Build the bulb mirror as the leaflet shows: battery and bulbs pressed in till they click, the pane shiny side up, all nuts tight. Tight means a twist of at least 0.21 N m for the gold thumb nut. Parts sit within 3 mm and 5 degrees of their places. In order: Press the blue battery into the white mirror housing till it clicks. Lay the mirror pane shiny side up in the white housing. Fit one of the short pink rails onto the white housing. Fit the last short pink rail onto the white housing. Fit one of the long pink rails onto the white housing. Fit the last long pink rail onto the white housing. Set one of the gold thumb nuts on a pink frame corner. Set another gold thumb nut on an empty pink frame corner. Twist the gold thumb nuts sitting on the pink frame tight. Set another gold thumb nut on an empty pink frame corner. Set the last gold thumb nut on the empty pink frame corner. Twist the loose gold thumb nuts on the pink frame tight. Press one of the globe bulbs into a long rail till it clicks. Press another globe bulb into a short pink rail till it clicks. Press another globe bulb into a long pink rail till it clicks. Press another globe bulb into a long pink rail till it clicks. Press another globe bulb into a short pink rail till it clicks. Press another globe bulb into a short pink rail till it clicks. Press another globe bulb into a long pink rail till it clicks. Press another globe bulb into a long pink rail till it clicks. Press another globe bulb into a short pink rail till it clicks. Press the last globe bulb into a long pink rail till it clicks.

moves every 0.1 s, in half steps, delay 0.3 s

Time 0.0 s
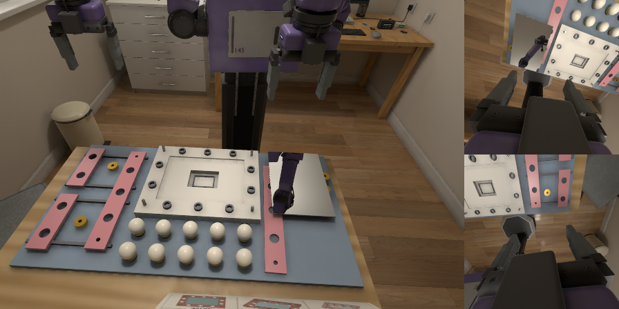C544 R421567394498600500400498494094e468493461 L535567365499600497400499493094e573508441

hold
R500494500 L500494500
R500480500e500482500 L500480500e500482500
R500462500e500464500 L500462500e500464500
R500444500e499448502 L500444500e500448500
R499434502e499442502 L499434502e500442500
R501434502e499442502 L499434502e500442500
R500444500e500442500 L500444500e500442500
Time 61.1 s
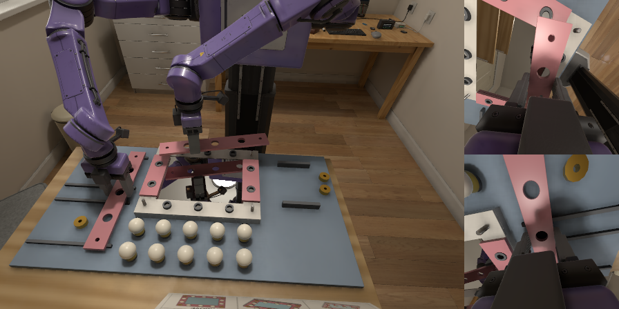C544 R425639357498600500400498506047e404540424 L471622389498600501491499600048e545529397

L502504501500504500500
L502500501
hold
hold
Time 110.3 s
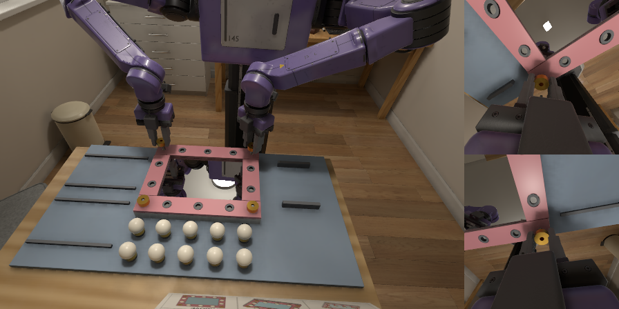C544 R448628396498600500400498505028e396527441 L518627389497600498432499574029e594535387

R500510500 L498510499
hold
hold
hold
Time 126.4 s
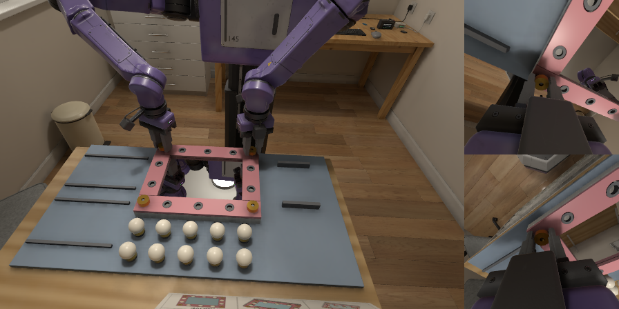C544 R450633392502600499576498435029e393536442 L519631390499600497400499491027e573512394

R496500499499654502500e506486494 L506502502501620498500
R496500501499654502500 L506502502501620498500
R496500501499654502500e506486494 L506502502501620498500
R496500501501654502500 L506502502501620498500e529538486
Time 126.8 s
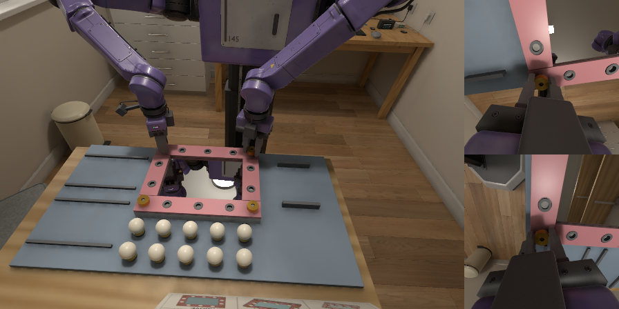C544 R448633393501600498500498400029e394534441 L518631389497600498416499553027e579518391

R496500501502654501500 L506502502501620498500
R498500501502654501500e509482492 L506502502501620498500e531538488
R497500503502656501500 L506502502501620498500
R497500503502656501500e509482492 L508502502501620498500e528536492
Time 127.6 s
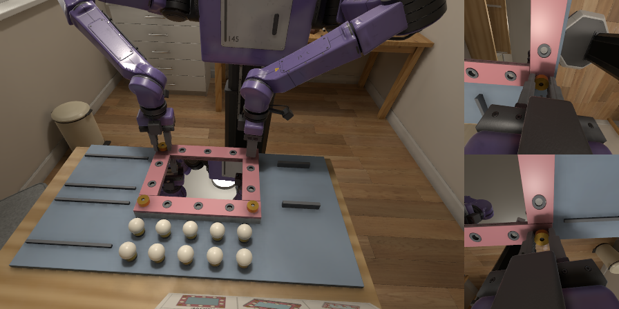C544 R448633396498600500401498513029e397529438 L517631390497600502531499595027e588529387

R499500504500654500500e514478490 L506502500498620499500e521532498
R499500502500654500500 L506502500498620499500
R499500502500642500500e516478490 L505502497498612499500
R499500502500620500500 L505502497498594499500
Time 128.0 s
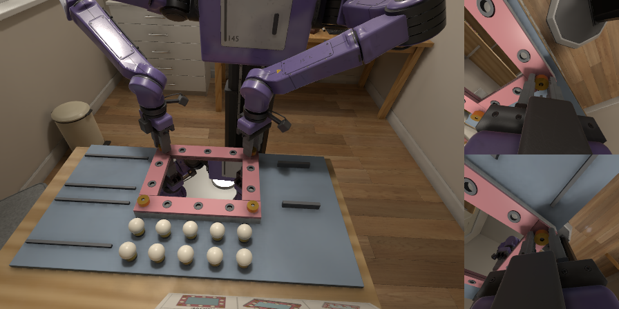C544 R450633396499600501444498583029e399525436 L517631391499600503582499557027e591534387

R499500502500584500500 L505502497498566499500
R499500502500548500500 L505502497498538499500
R500500500500522500515 L505502497498518499514e506510500
R500500500500506500507 L505502497500506500509
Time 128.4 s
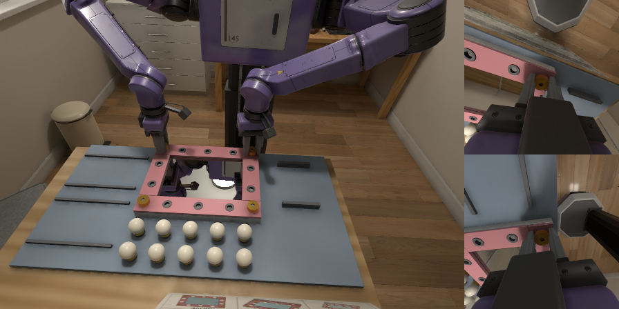C544 R451633395500600502512498599029e401521435 L517631392500600503600500505027e593537386

hold
L500498500500500500500
R499500502500474500500 L498498499498478499500
R499500502500426500500 L498498499498440499500
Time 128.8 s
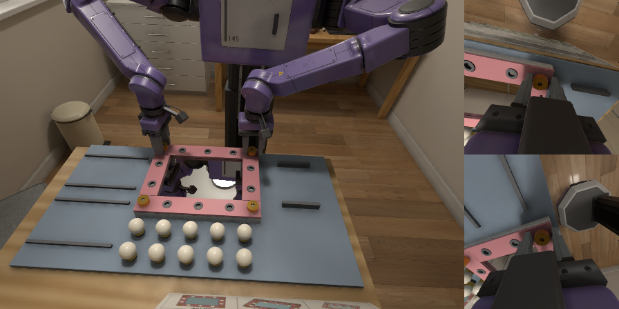C544 R451633395500600502521498598036e402521435 L518631392501600503600500498036e594539386

R500500500500380500500e487520509 L500500500500402500500e485476502
R500500500500352500500e482526511 L500500500500380500500
R500500500500344500500e479530513 L500500500500372500500e484474504
R500500500500342500500e481528513 L500500500500370500500
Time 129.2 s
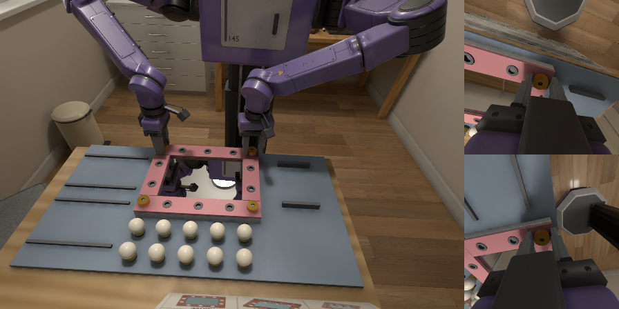C544 R451633396500600502491498600036e401521435 L518631392500600502598499522036e592536386

R500500500500340500500 L500500500500370500500
R500500500500340500500e486526510 L500500500500370500500e479468506
R502498501500340500500 L500498500500370500500
R500500500499340502500e487526509 L498498499500368500500e477466508
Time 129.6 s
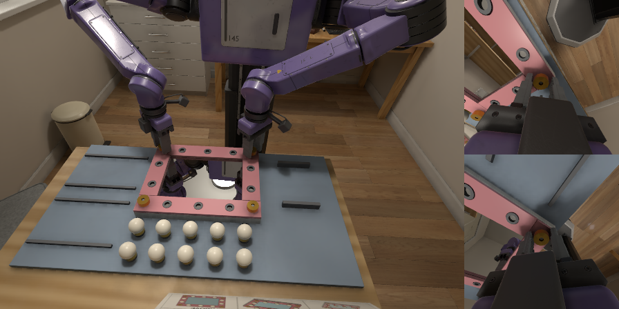C544 R449633396498600501418498557036e398526437 L518631391498600502559500581036e590532387

R500498500500340500500 L500500500500368500500
R499500502499340502500e489524509 L500500500500368500500e474466509
R500500500500340500500 L502500501500370500500
R499500502500340500500e491520510 L499500502500370500500e471464512
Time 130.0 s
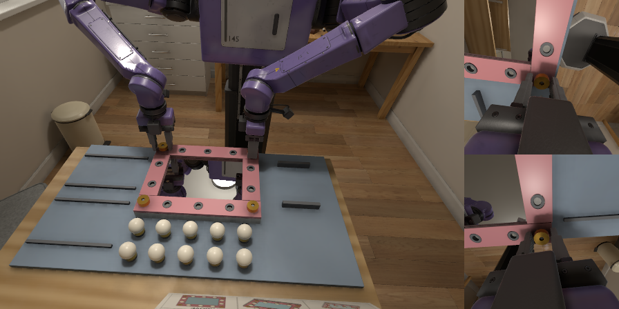C544 R447633395498600499404498472036e396530439 L518631390497600500490500600036e586526388

R500498500500340500500 L499500502500370500500
R500500500500342500500e491520508 L500500500500370500500e466464517
R500500500500340500500 L500500500500370500500
R500502500500340500500 L500500500499370502500e462462522
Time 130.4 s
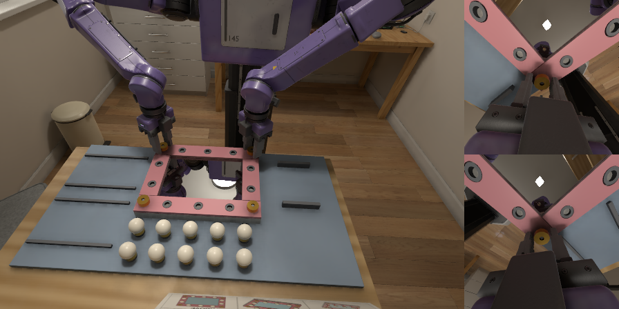C544 R447633394499600498461498408036e394533440 L519631390498600498427500568036e581520390

R500500500500340500500 L502500499499370502500
R500500500500340500500e494516506 L502500501499370502500
R501500498500340500500 L502500501500370500500
R501500498498340499500 L500500500500370500500e448466532
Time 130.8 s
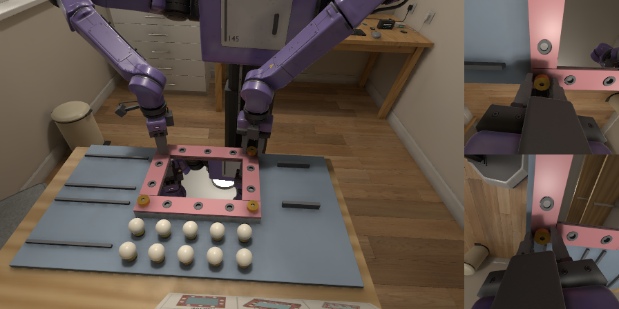C544 R448633392501600498546498411036e394535441 L520631390499600497400499503036e574514393

R501500498498342499500 L498500499500370500500
R500500500500342500500e493516508 L498500499500370500500
R500498500500340500500 L500500500500370500500
R502500501500340500500 L500498500500370500500e432470552
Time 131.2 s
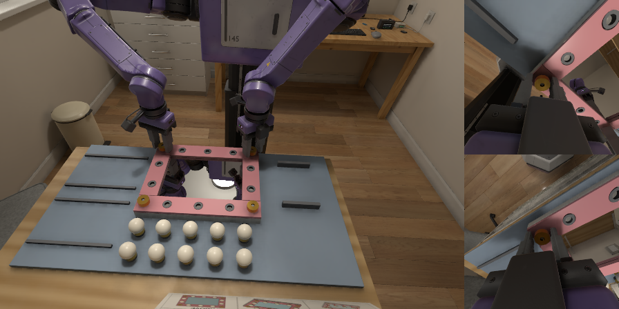C544 R450633392502600500598498480036e393537442 L520632391501600497423499436036e566508398

R502500501500366500500 L502498501500392500500
R502500501500414500500 L501498498500430500500e453482538
R499500502500460500500 L500500500
hold
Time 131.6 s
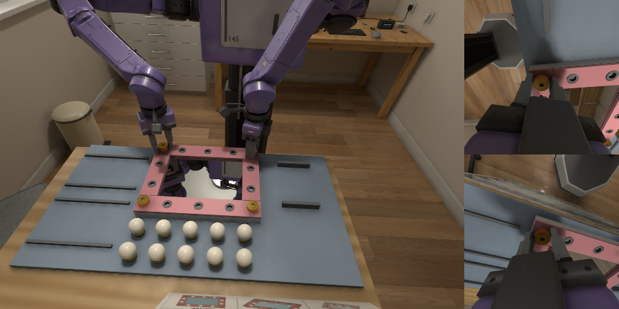C544 R451633394501600501579498561036e392539442 L520631392503600499484499401036e556503406

hold
hold
R500500500500500500484 L500500500500500500484
hold
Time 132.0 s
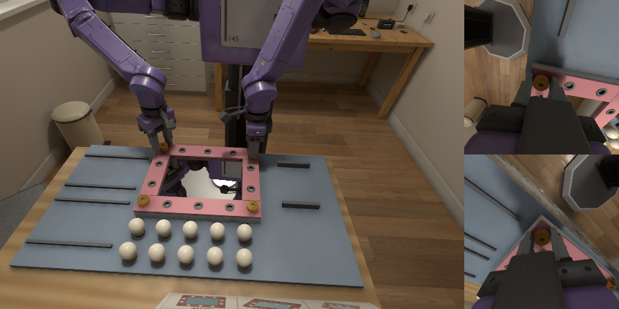C544 R451633394501600501567498574036e392539443 L520631392503600499498499400036e553502408

hold
hold
R500500500500508500500 L500500500500508500492
R500500500500546500500 L500498500500542500500
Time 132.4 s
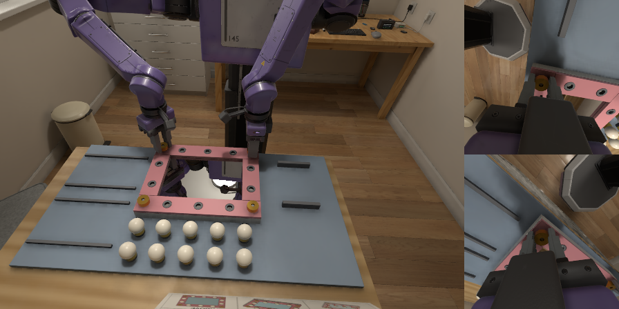C544 R451633394501600501567498575027e392539443 L520631392503600499499499400027e553502408

R500498500500592500500e501496498 L500498500500584500500e533508474
R500500500500628500500 L500498500500616500500
R500500500500644500500 L502498501500630500500e555520458
R500500500500648500500 L502498501500634500500
R500500500500650500500e503490497 L501498502500636500500e563528457
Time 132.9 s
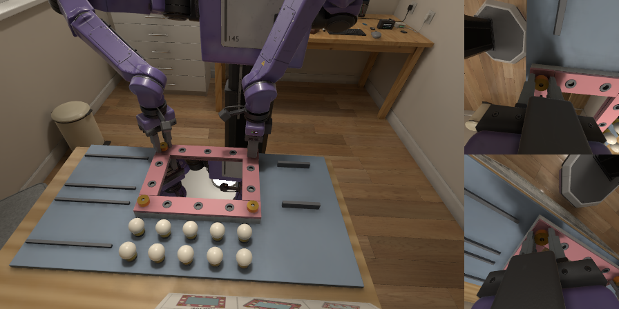C544 R451633394502600501585498553027e392539443 L520632391503600499473499404027e556503405

R500500500500650500500 L501498502500636500500
R498500499500650500500 L501498502502636501500
R498500499500650500500e503490497 L501498502502636501500e562540462
R498500499500650500500 L503498503502636501500
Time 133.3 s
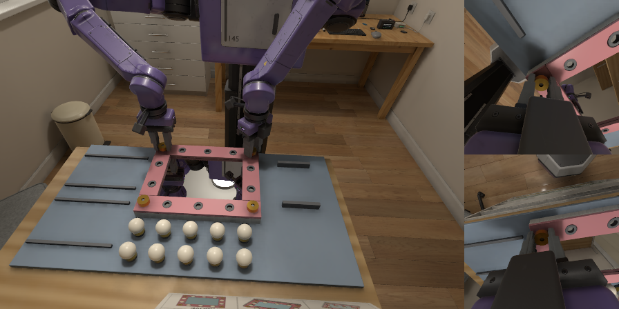C544 R450633392502600500597498474027e393537442 L520632390501600497415499447027e565507399

R498500499500650500500 L503498503502636499500e559546466
R498500501499650502500e504488495 L503498503501636498500
R498500501499650502500 L505498504501636498500
R498500501499650502500 L506498502501636498500e546544479
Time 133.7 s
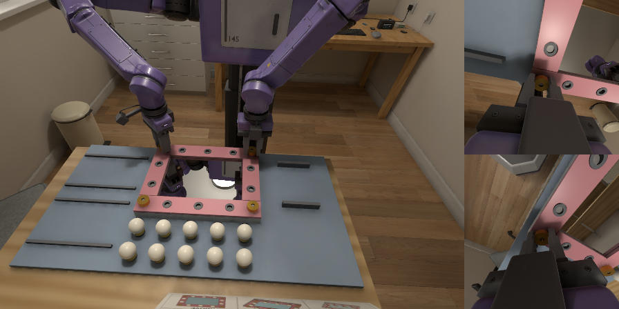C544 R449633392501600498546498411027e394535441 L519632390499600497402499520027e573513394

R498500501499650502500 L506500502501636498500
R498500501500650500500e506486494 L506500502501636498500e543546484
R498500501500650500500 L506500500501636498500
R497500503500650500500e508484494 L506500500501636498500
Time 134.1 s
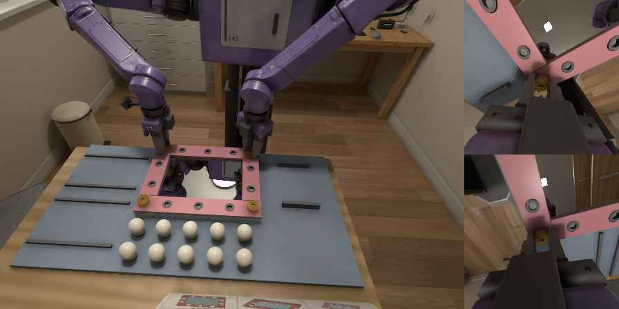C544 R448633393500600498466498406027e395533440 L518632389497600499442499582027e581520390

R497500503500650500500e508484494 L506500500501636498500
R497500503502650501500 L506500500501636498500
R497500503502648501500e509482492 L506500500499636498500e527536494
R499500502502648501500 L507500498499636498500
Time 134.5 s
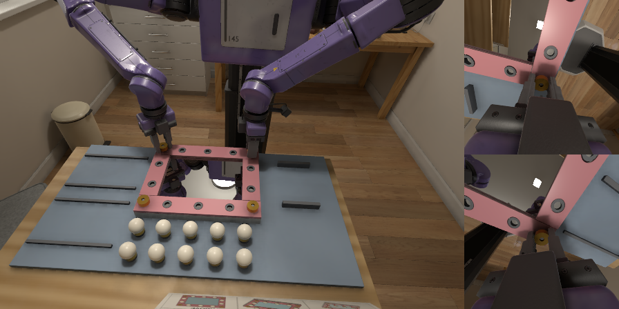C544 R448633395498600499408498462027e396530439 L517632390497600501514499599027e586527388

R499500502500650500500e511482493 L507500498498636499500e526536496
R499500502500646500500 L507500498498632499500
R499500502500628500500 L505500497498614499500e518528497
R499500502500600500500 L505500497498590499500
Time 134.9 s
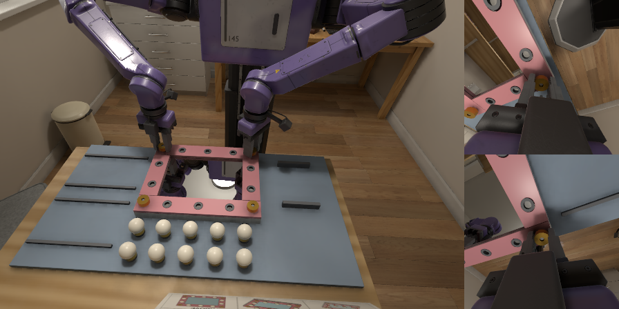C544 R449633396498600501409498542027e398526437 L517632391498600503578499563027e590533387

R499500502500564500500e505492497 L505500497498558499500
R499500502500532500514 L503500497498530499514
R499500502500512500509 L503500497498510499509
hold
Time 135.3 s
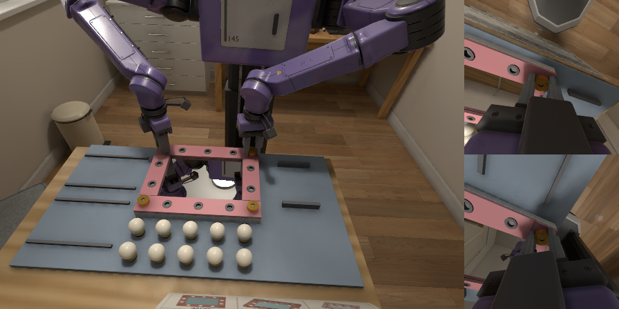C544 R450633396499600502456498590027e400523435 L517632392500600503600499506027e592536386

hold
L499498502500500500500
hold
R500500500500496500500 L500500500500492500500
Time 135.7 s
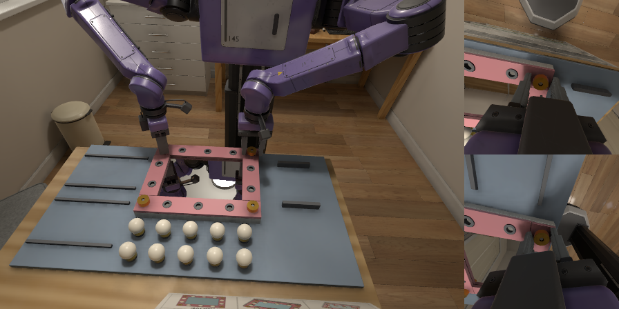C544 R450633396499600502465498594036e400524436 L518632392501600502600499498041e592537386

R500500500500480500500 L502500501500452500500e496492501
R500500500500462500500 L502500501500404500500
R500500500500446500500 L500498500500366500500e482470503
R500500500500440500500 L500498500500348500500
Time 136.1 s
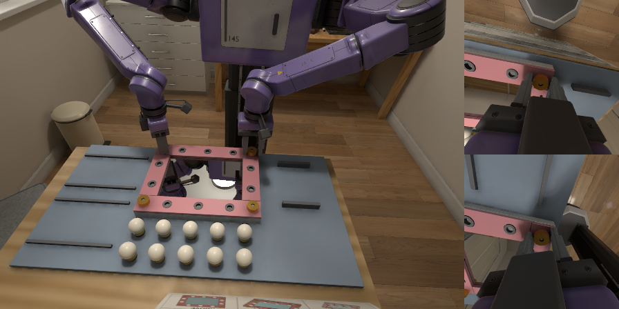C544 R450633396499600502464498593036e400524436 L518632392501600502600499500036e592536386

R500500500500438500500e492512506 L500498500500344500500e477462506
R502500501500438500500 L500498500500342500500
R502500501500438500500 L500500500500344500500e474460509
R502500501500436500500 L500500500500342500500
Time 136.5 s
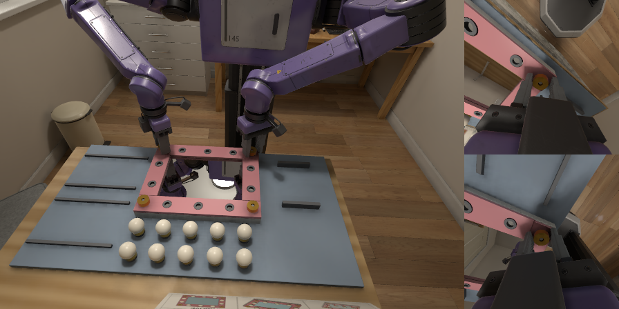C544 R449633396499600501440498580036e399525436 L517632391499600502577499564036e589531387

R500498500500436500500 L500500500500342500500e469462512
R500498500500438500500 L500500500500342500500
R500498500500438500500e491512508 L500500500500344500500
R500500500500442500500 L500500500500352500500
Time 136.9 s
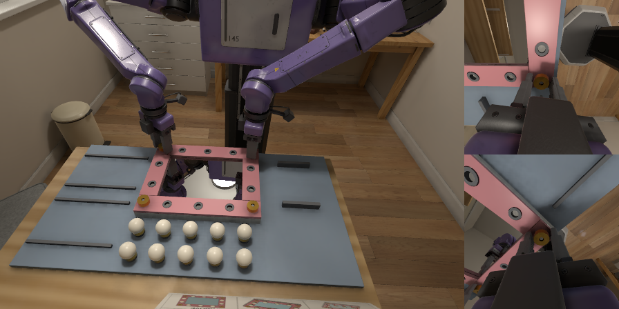C544 R449633396498600501416498554036e398527437 L518632390497600500500500600036e584524389

R500500500500456500500 L500500500500392500500
L500500500500438500500
hold
hold
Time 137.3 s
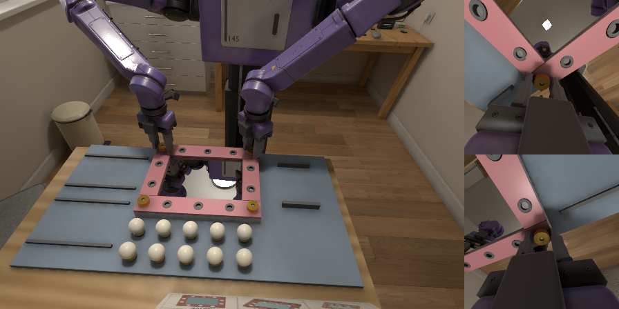C544 R448633396498600500403498523036e397528438 L519632390498600498425500566036e577517392

hold
hold
hold
R499500502500500500484 L499500502500500500484
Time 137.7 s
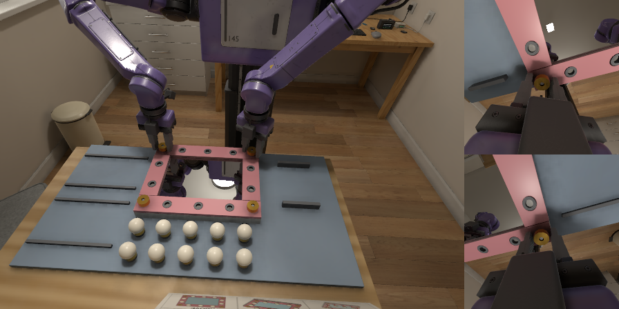C544 R448633396498600500401498516036e397528438 L519632390498600498414500551036e576516392

hold
hold
hold
R498498499502504501500 L502500501500508500500e509506497
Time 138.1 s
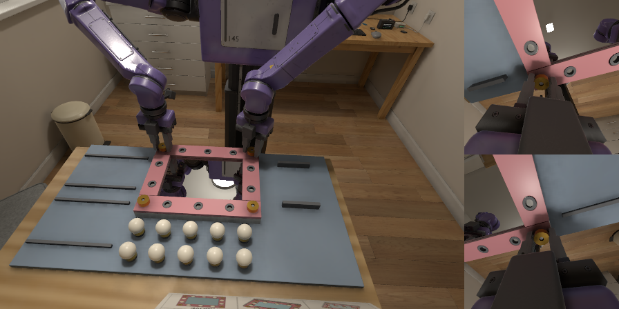C544 R448633396498600500401498516028e397528438 L519632390498600498414499552029e576516392

R498498499502520501500 L502500501500544500500e522518490
R498498499499538502500 L504498501500586500500
R498498499499552502500 L504500499500620500500e539538483
R498498499499558502500 L504500499500636500500
R498498499499560502500e503494497 L502500499500640500500e541544483
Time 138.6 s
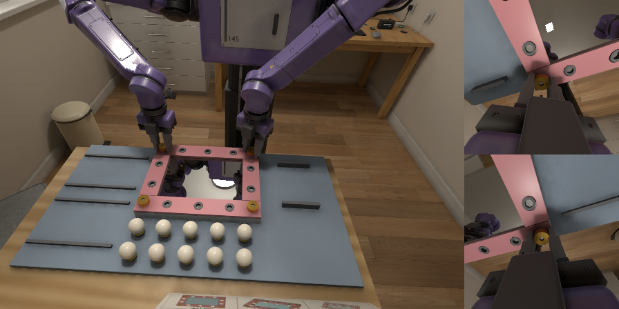C544 R448633396498600501403498523028e397528438 L519632390498600498425499566029e578518391

R498498499499562502500 L502498499500642500500
R498500499499562502500 L502498499500642500500e533544487
R498500499500562500500 L502498499500642500500
R498500499500562500500 L502500501500642500500e530542490
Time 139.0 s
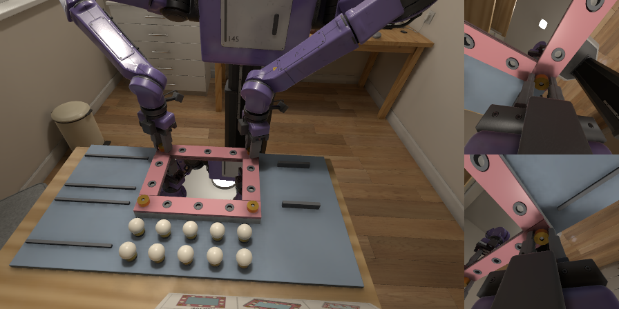C544 R449633396499600501415498553028e398527437 L518632390497600500490499600029e584524389

R498500499500560500500 L502500501500638500500
R499500502500552500500 L502500501500620500500e523534494
R499498502500542500500 L502500501500598500500
R499498502500536500500 L502500501500582500500
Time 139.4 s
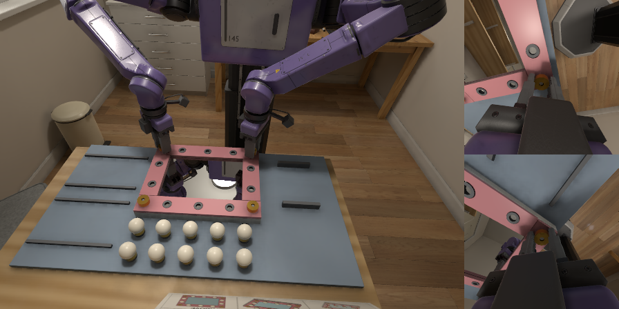C544 R450633396499600501438498578027e399525436 L517632391498600502563499578029e589531387

R499498502500532500500e502496499 L504498501500574500500e515518500
R499498502500532500500 L504498501500572500500
R499498502500530500500 L504498501500566500500
R499498502499522502500 L503498503498548499500
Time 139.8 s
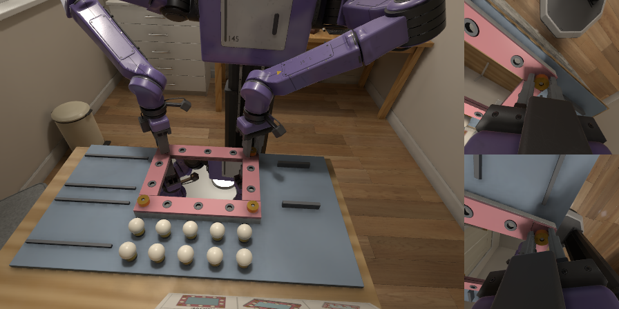C544 R450633396500600502456498590027e400524436 L517632391499600503593499537029e591534387

R499498502499514502500 L503498505500528500500
hold
hold
hold
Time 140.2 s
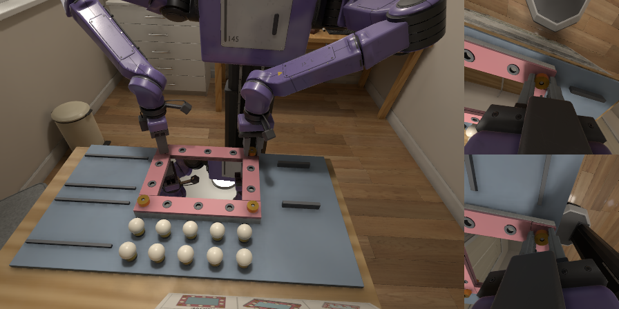C544 R450633396500600502468498595027e400523436 L517632391500600502600500508028e592536386

hold
L503500505501514498500e502510499
L503500505501528498500
L503500505501540498500
L503500505501542498500
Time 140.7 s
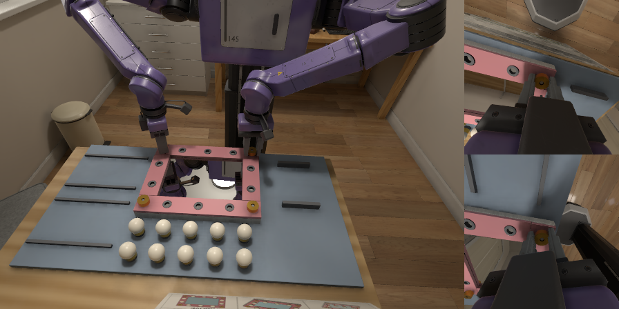C544 R450633396499600502469498595027e400523435 L517632391500600503600500506027e592536386

L503500505500532500500
hold
hold
hold
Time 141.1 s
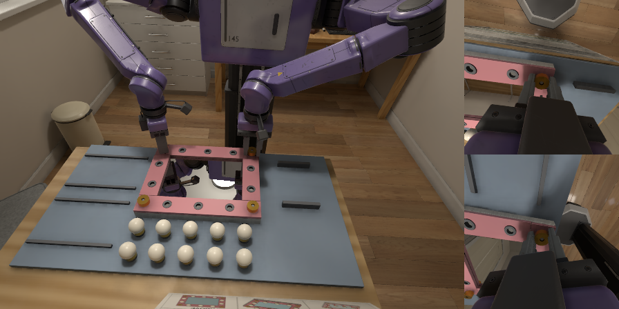C544 R450633396499600502469498595027e400523435 L518632391501600502599499487027e593538386

hold
L501500502500500500500
hold
hold
hold
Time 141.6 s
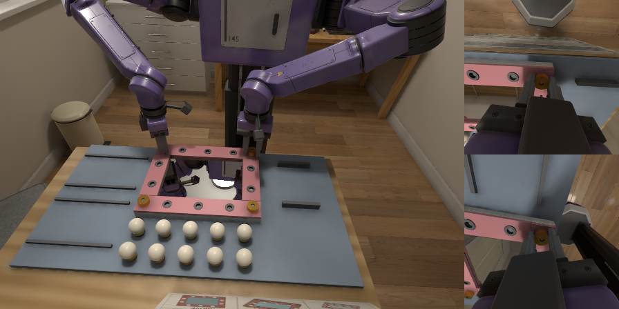C544 R450633396499600502470498595027e400523435 L518632391501600502598500482027e593538386

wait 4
R501498502500500500515 L500500500500500500515
R501498502500500500513 L500500500500500500513
R502498501
hold
R501496498 L500494500
R500484500 L501478502501500498500
